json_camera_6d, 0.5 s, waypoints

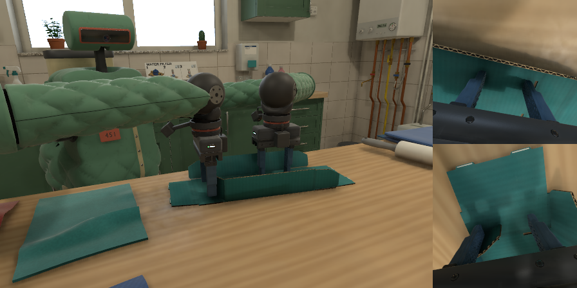R -18 92 651, 3 96 28, -21 -27 94, 70. L 152 70 727, 3 96 29, 98 -9 20, 60. Base. Camera 295, -3 -96 -29
{"right": {"position": [-0.018, 0.092, 0.651], "rotation": [-0.977, 0.092, -0.194, -0.212, -0.270, 0.939], "gripper": 0.070}, "left": {"position": [0.152, 0.070, 0.727], "rotation": [-0.218, -0.277, 0.936, 0.976, -0.089, 0.201], "gripper": 0.060}, "base": [0.000, 0.000, 0.000]}

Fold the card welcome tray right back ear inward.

{"right": {"position": [0.011, 0.070, 0.667], "rotation": [-0.976, 0.092, -0.196, -0.214, -0.274, 0.938], "gripper": 0.070}, "left": {"position": [0.154, 0.085, 0.729], "rotation": [-0.224, -0.271, 0.936, 0.974, -0.086, 0.208], "gripper": 0.060}, "base": [0.000, 0.000, -0.001]}
